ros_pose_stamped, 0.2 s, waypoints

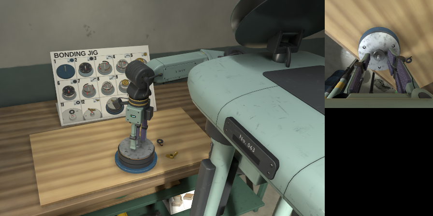R 484 182 102, 0 0 -100, 76 -66 0, 46. Base. Camera -271 462 726, 77 -37 -52, -39 -92 8
pose: {position: {x: 0.4835, y: 0.1816, z: 0.1018}, orientation: {x: 0.910, y: 0.415, z: 0.000, w: 0.001}}
gripper: {position: 0.0458}
base: {forward: 0.0000, left: 0.0000, turn_left: 0.000}

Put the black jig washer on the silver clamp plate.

pose: {position: {x: 0.4851, y: 0.1804, z: 0.1182}, orientation: {x: 0.891, y: 0.453, z: 0.000, w: 0.001}}
base: {forward: -0.0001, left: 0.0001, turn_left: 0.000}
